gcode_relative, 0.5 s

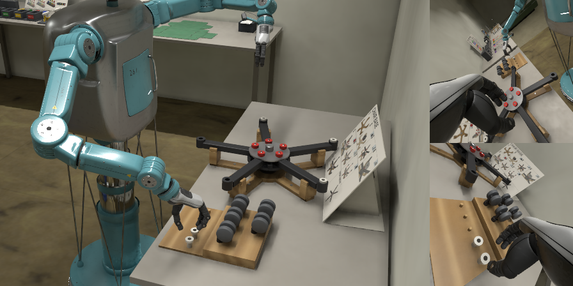R 453 -373 84, 0 0 -100, 86 50 0, 37, tips 15 21 124, 23 73 125, 6 73 126. L 471 343 366, 0 0 -100, -25 97 0, 36, tips 15 -21 124, 24 -72 125, 6 -72 125. Base. Camera 864 -1445 941, -27 85 -46, 95 31 2

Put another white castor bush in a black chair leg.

T1 G91 G1 X-1.4 Y0.8 Z-40.8 A0.0 B0.0 C-0.5 S37.5
T2 G91 G1 X0.0 Y0.0 Z0.0 A0.0 B0.0 C0.0 S36.1
